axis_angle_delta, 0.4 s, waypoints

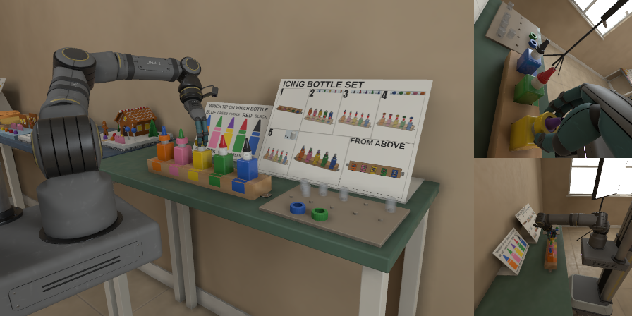R 426 113 115, 0 0 -100, -46 -89 0, 25, tips 14 21 104, 21 58 105, 5 59 105. Base. Camera -98 -661 329, 62 74 -28, 76 -65 -4

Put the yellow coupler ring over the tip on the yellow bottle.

position: 0.1 0.0 0.2; rotation: 0.06 -0.01 -1.00 7.5; gripper: 2.9; thumb: 0.0 -0.3 0.0; index: 0.0 0.2 0.0; middle: 0.0 0.2 0.1
base: 0.0 0.0 0.0
